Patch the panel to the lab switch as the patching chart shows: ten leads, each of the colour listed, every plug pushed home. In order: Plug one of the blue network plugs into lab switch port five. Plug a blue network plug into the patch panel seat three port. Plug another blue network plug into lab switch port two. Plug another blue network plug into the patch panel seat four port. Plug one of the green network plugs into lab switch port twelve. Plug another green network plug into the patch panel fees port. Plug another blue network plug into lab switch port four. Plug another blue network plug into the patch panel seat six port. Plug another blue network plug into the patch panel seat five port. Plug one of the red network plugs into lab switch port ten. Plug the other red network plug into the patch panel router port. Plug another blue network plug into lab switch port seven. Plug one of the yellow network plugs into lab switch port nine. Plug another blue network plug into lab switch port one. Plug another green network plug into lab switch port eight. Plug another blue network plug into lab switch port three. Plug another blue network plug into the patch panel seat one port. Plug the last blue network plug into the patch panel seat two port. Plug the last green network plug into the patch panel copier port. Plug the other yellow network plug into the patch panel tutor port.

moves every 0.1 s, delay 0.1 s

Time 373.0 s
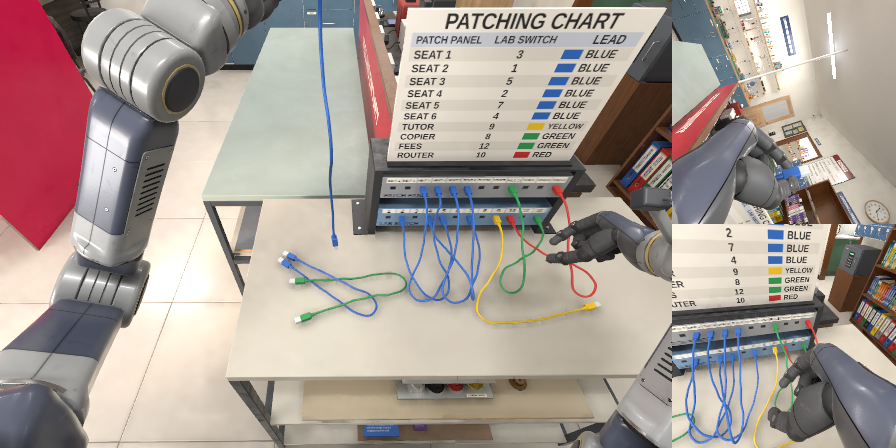C546 R596606337454585527552501586015t515525624i515568626m506543574r490540566l478539560e586625259 L497503363586459531531494405003t516466624i516442626m507454562r489456555l478458550e426590307 E500547

hold
hold
hold
hold
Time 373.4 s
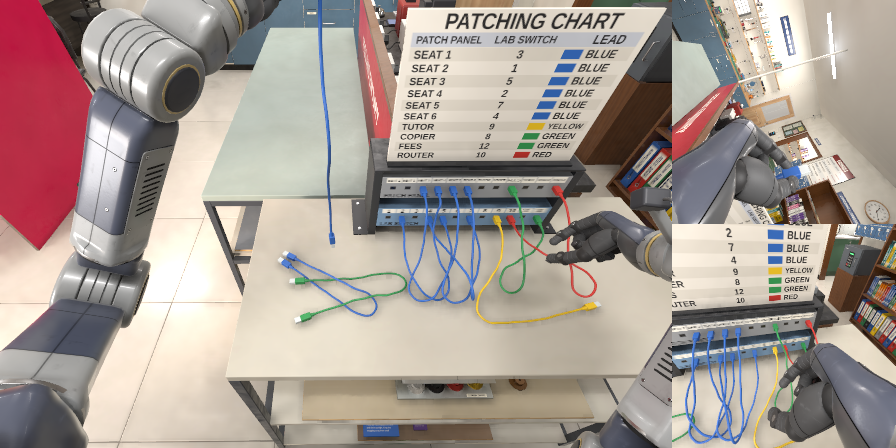C546 R596606337454585527552501586015t515525624i515568626m506543574r490540566l478539560e586625259 L497503363586459531531494405002t517465625i516442626m507454562r489456555l478458550e426590307 E500547

hold
hold
hold
hold
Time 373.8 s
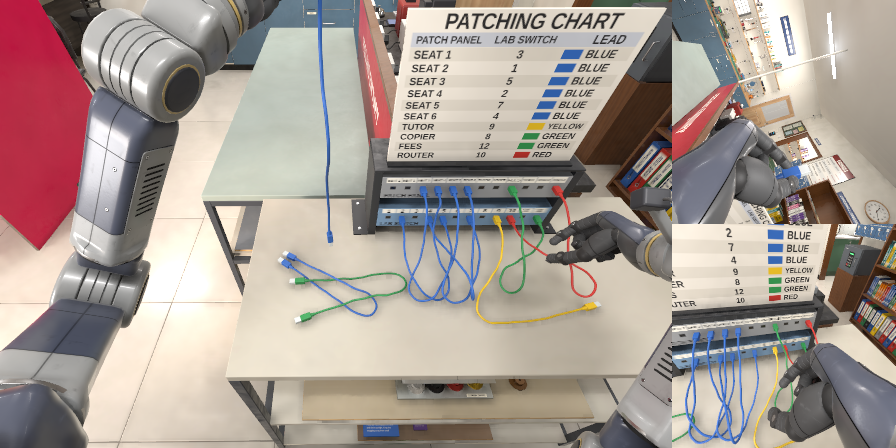C546 R596606337454585527552501586015t515525624i515568626m506543574r490540566l478539560e586625259 L497503363586459531531494405002t517465625i516442626m507454562r489456555l478458550e426590307 E500547

hold
hold
hold
hold
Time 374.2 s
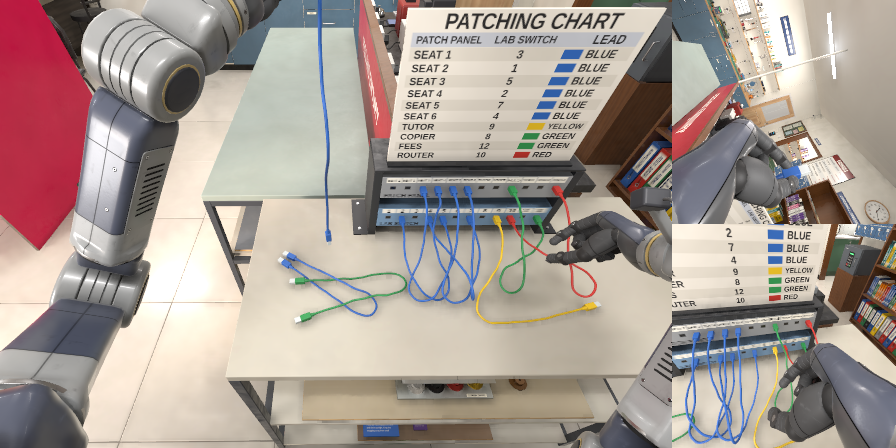C546 R596606337454585527552501586015t515525624i515568626m506543574r490540566l478539560e586625259 L497503363586459531531494405002t517465625i516442626m507454562r489456555l478458550e426590307 E500547

hold
hold
hold
hold
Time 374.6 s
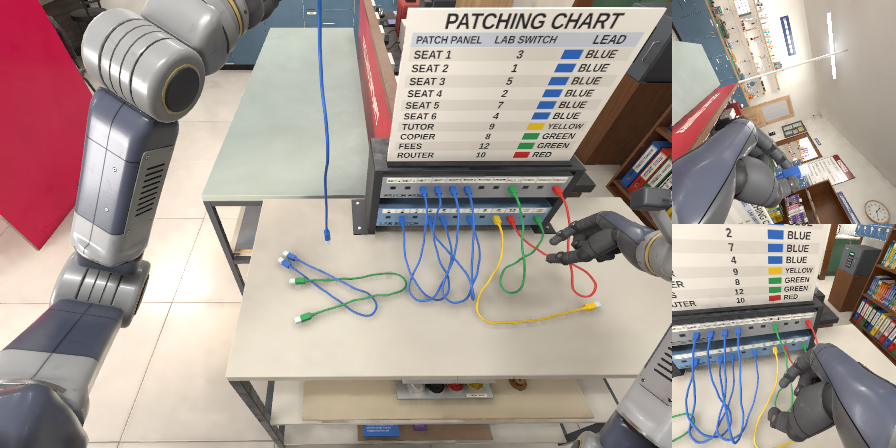C546 R596606337454585527552501586015t515525624i515568626m506543574r490540566l478539560e586625259 L497503363586459531531494405002t517465625i516442626m507454562r489456555l478458550e426590307 E500547

hold
hold
hold
hold
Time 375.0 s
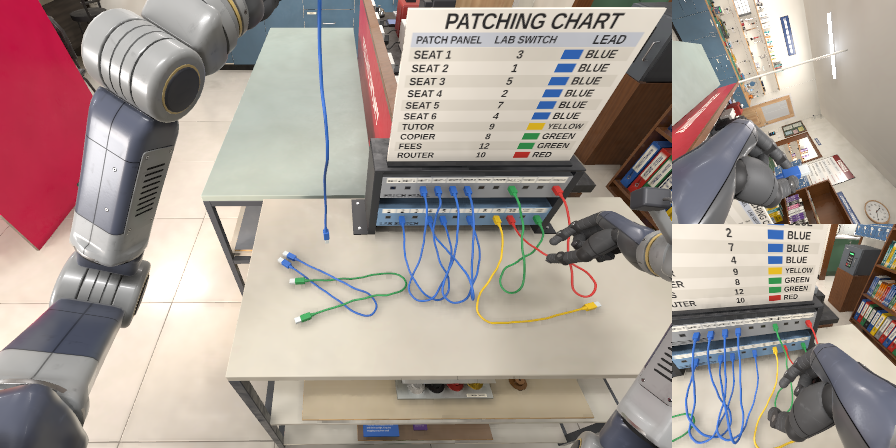C546 R596606337454585527552501586015t515525624i515568626m506543574r490540566l478539560e586625259 L497503363586459531531494405002t517465625i516442626m507454562r489456555l478458550e426590307 E500547

hold
hold
hold
hold
hold
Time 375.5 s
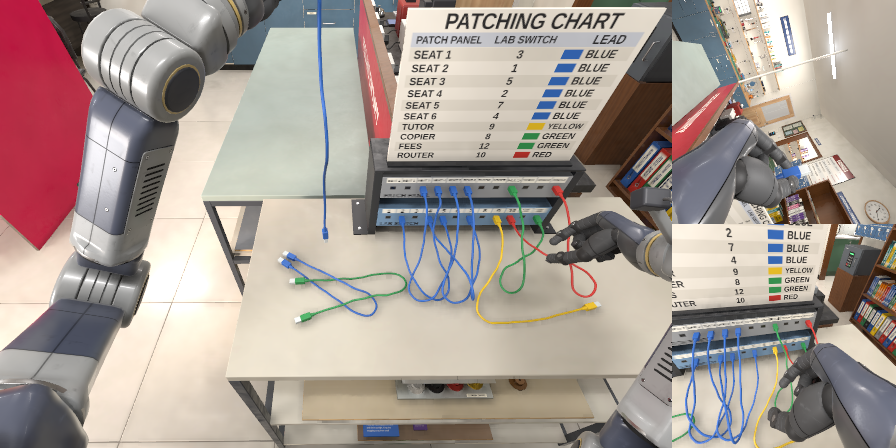C546 R596606337454585527552501586015t515525624i515568626m506543574r490540566l478539560e586625259 L497503363586459531531494405002t517465625i516442626m507454562r489456555l478458550e426590307 E500547

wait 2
L498500498
B500499500
L497499499 B500497500
L497499499 B500497500
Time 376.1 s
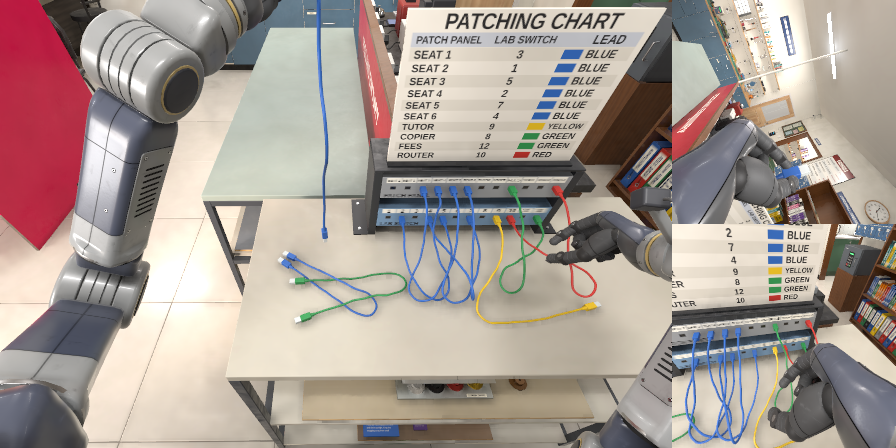C546 R596606337454585527552501586015t515525624i515568626m506543574r490540566l478539560e586625259 L497503363586459531531494405002t517465625i516442626m507454562r489456555l478458550e426590307 E500547

L497499498 B500497500
L495499498 B500496500
L493500499 B500495500
L494500499 B500494500
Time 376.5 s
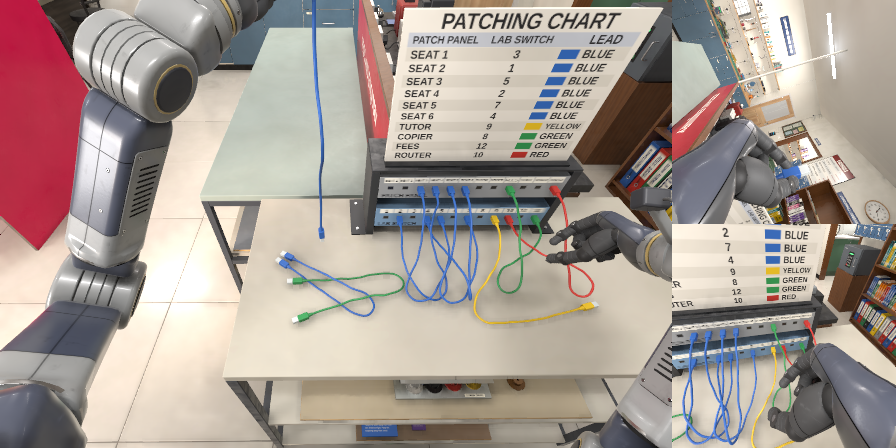C546 R596606337454585527552501586015t515525624i515568626m506543574r490540566l478539560e586625259 L495503363586459531531494405002t517465625i516442626m507454562r489456555l478458550e425590306 E500547

L494499498 B500493500
L493499498 B500493500
L493499498 B500493500
L491499498 B500492500
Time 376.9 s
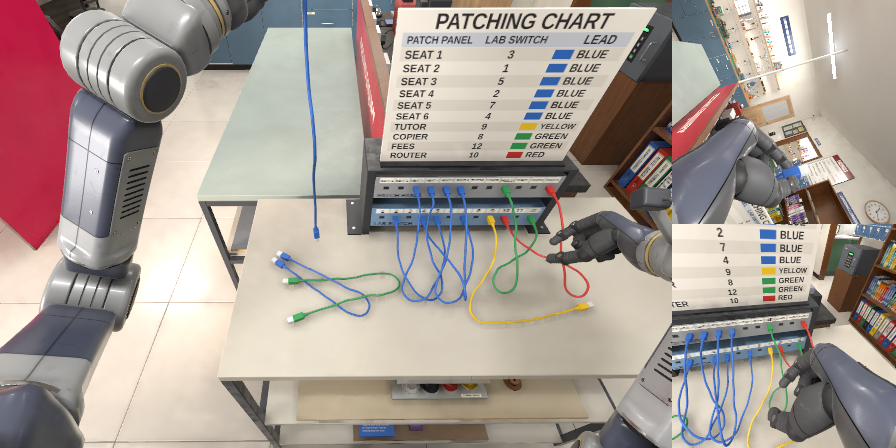C546 R596606337454585527552501586015t515525624i515568626m506543574r490540566l478539560e586625259 L492503363586459531531494405002t517465625i516442626m507454562r489456555l478458550e423591305 E500547

L489499498 B500491500
L490499499 B500491500
L491499499 B500490500
L489500499e491500496 B500489500
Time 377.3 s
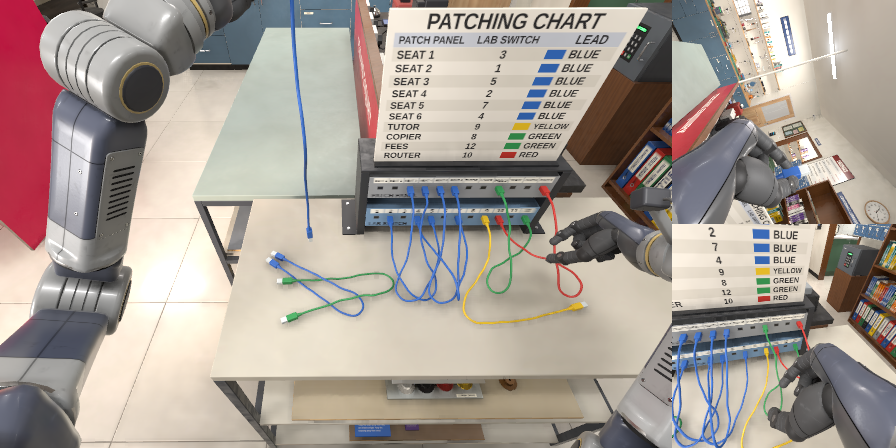C546 R596606337454585527552501586015t515525624i515568626m506543574r490540566l478539560e586625259 L489503363586459531531494405002t517465625i516442626m507454562r489456555l478458550e421591304 E500547

L488500498e490499495 B500489500
L488499498e491500495 B500489500
L487499498e492500495 B500488500
L487499498e492500495 B500487500
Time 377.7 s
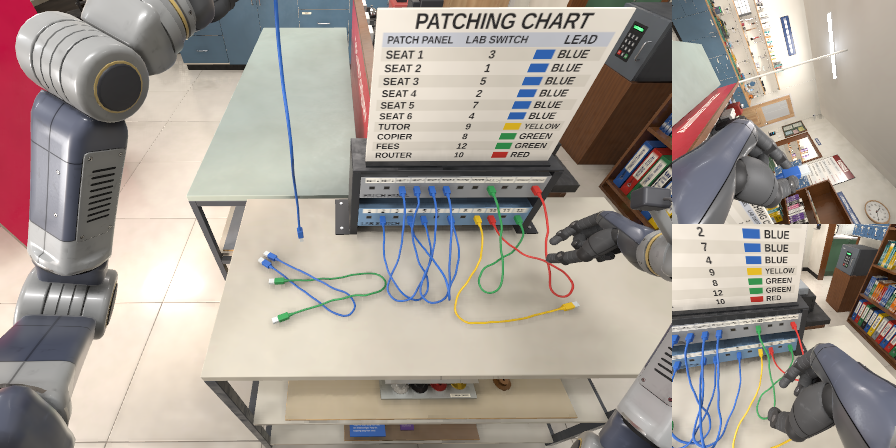C546 R596606337454585527552501586015t515525624i515568626m506543574r490540566l478539560e586625259 L484503363586459531531494405002t517465625i516442626m507454562r489456555l478458550e417591302 E500547

L487499498e492500495 B501487499
L487499498e492500495 B501486499
L486500499e491501494 B500486500
L485499499e491500494 B500485500
